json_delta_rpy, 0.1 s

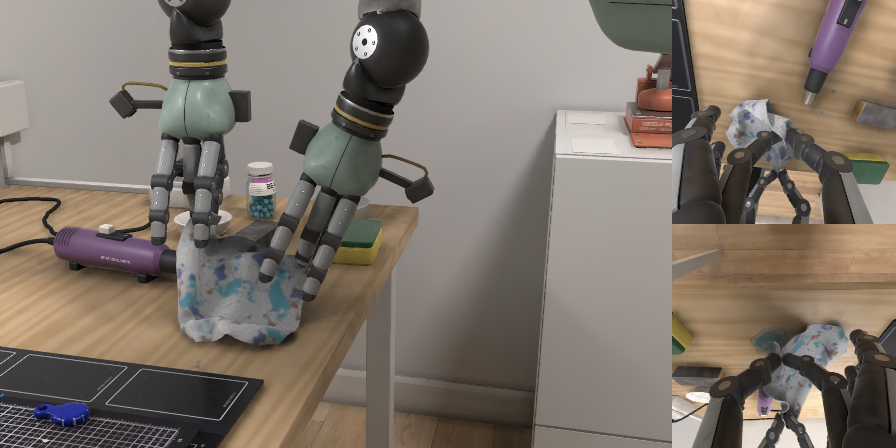R 361 252 68, 24 28 -93, -76 66 0, 0, tips 0 -12 144, 23 80 144, 0 6 145, -23 80 144. L 440 334 107, 0 0 -100, 75 -66 0, 0, tips 0 10 146, 23 -77 145, 0 -5 148, -23 -78 145. Camera -371 639 366, 82 -48 -31, -50 -86 -1

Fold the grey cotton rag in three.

{"right": {"position": {"x": -0.3, "y": -2.3, "z": 5.5}}, "left": {"position": {"x": 1.0, "y": -1.3, "z": 4.0}, "rotation": {"roll": 0.0, "pitch": 0.0, "yaw": -0.3}}}
